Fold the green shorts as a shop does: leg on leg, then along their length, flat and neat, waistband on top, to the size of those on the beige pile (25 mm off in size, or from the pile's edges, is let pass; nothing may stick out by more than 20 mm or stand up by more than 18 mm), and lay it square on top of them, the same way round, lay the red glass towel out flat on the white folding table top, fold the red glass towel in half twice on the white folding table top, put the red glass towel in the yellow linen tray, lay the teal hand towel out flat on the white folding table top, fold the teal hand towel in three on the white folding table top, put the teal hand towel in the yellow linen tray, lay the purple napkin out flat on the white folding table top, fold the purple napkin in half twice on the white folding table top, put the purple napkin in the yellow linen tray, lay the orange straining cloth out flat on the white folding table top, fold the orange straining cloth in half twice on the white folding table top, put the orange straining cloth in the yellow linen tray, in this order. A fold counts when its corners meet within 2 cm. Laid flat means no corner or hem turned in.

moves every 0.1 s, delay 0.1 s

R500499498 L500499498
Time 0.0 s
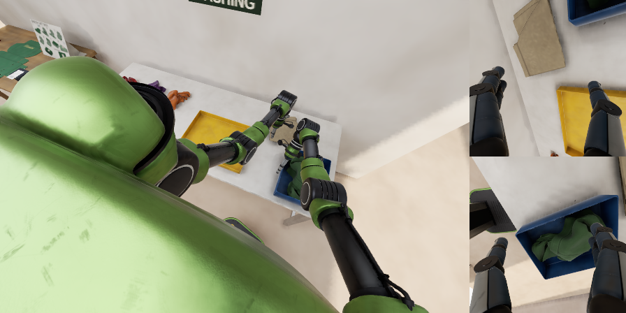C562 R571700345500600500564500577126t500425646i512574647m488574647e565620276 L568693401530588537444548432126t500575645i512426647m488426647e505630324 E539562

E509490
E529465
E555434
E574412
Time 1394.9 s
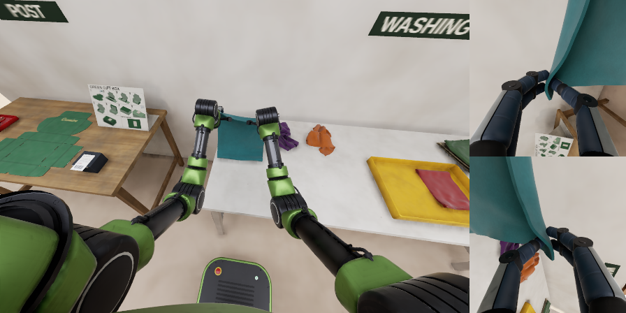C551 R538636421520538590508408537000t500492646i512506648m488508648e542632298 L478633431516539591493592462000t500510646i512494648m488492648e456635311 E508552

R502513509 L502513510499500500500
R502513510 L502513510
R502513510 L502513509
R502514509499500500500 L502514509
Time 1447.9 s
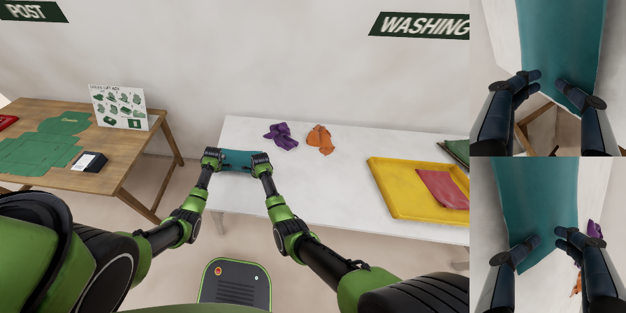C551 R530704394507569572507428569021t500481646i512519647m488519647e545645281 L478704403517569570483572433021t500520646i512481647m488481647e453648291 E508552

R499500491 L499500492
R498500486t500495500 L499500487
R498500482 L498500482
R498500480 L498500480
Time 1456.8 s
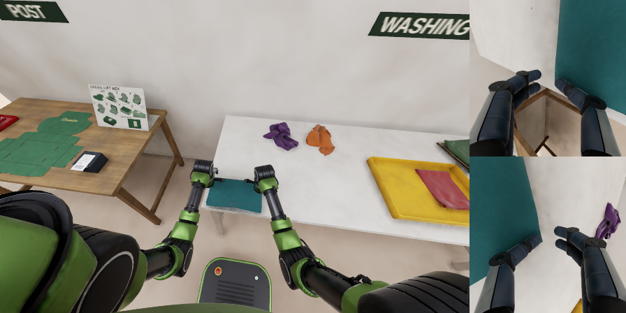C551 R533703368511576564514435575021t500481646i512519647m488519647e548653261 L467703376513577563484564425021t500520646i512481647m488481647e447655269 E508552

R500503499 L500501499
R501503499 L500501499
hold
hold
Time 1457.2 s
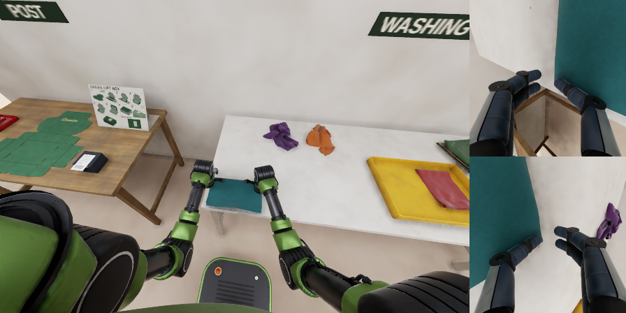C551 R534704368511576564514435575020t500481645i512519647m488519647e548653261 L467704376513577563484564425021t500519646i512481647m488481647e447655269 E508552

L500500499
Rt500498500
hold
Lt500500499
hold
Rt500497501 Lt500501500
hold
hold
Lt500502501
hold
Rt500497502
hold
hold
Rt500497501
hold
hold
Rt500497500
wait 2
R500497499 L501497499
R500492499 L501493500
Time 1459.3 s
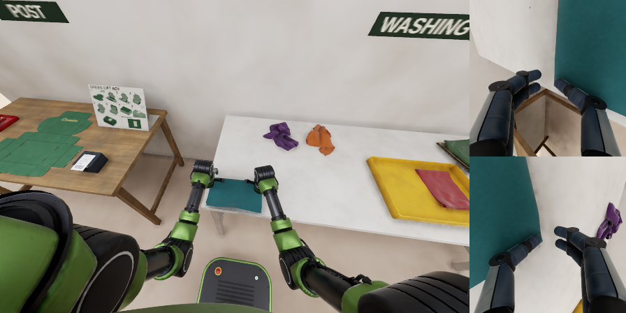C551 R534704368511576564514435575021t500481645i512519647m488519647e548653261 L467704376513577563484564425021t500519645i512481647m488481647e447655269 E508552

R499486498 L501488500
R499482498 L500484499
R498481495t500501500 L500482496t500499500
R497483490501499500500 L500483492501501500500t500500499
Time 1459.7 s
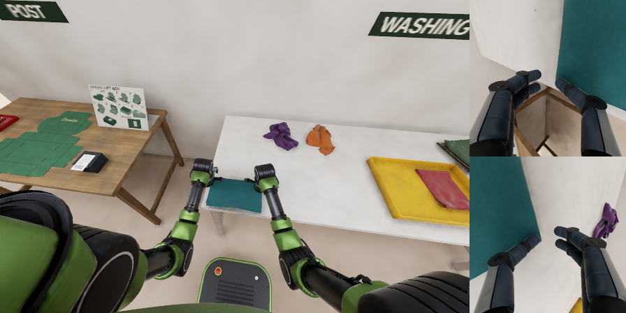C551 R533700368511576564514435575024t500478646i512519647m488519647e548653261 L468700376513577563484564425022t500520646i512481647m488481647e447655269 E508552

R495487485502499500500 L500487487502502500500
R494491482502498499500i500501500 L500490483t500501500i500499500m500499500
R493493481502499499500 L500493481502501500500
R493495480502499500500 L501494480502501500500
